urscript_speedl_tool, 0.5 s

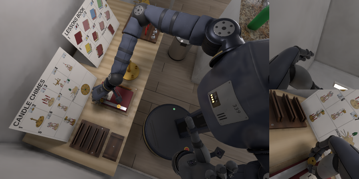R -148 847 262, 0 100 0, -93 0 -36, 14, tips 14 32 124, 24 61 125, 6 61 125, -10 40 60, -21 40 54. L 143 278 11, -30 -70 65, -11 70 70, 96, tips 15 12 123, 21 -106 124, 4 -106 125, -13 -107 122, -28 -104 102. Camera 898, 5 93 37, 100 -6 0

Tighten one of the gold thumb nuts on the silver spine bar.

speedl(in_tool([0.000, 0.001, -0.001, 0.00, 0.00, 0.41]), a=5) # right
rq_move(254) # right
set_thumb([0.000, 0.000, 0.000]) # right
set_index([0.000, 0.000, 0.000]) # right
set_middle([0.000, 0.000, 0.000]) # right
set_ring([0.000, 0.002, -0.003]) # right
set_little([-0.001, 0.002, -0.003]) # right
speedl(in_tool([0.000, 0.000, 0.000, 0.00, 0.00, 0.00]), a=5) # left
rq_move(0) # left
set_thumb([0.000, 0.000, 0.000]) # left
set_index([0.000, 0.000, 0.000]) # left
set_middle([0.000, 0.000, 0.000]) # left
set_ring([0.000, 0.000, 0.000]) # left
set_little([0.000, 0.000, 0.000]) # left
